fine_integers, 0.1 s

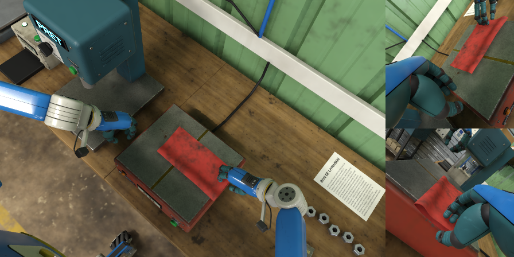R 567 -94 8, 0 31 -95, 0 95 31, 28, tips 15 25 124, 21 68 125, 4 68 125. L 437 209 106, 0 1 -100, -93 37 0, 24, tips 15 -27 124, 21 -66 126, 4 -67 125. Base. Camera 233 -165 937, 39 26 -89, 65 -76 6
56734,-9390,846,-4,-30998,-4998,2758,1520,2543,12421,2116,6782,12527,408,6822,12507,43741,20902,10558,-17646,25942,58,2406,1515,-2732,12403,2080,-6615,12565,374,-6661,12502,0,0,0

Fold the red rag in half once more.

56729,-9330,433,-1,-30649,-6907,2767,1536,2617,12426,2068,6747,12482,411,6800,12539,43781,20915,10535,-17647,25942,46,2417,1513,-2714,12405,2093,-6588,12522,377,-6667,12499,-8,-9,-1
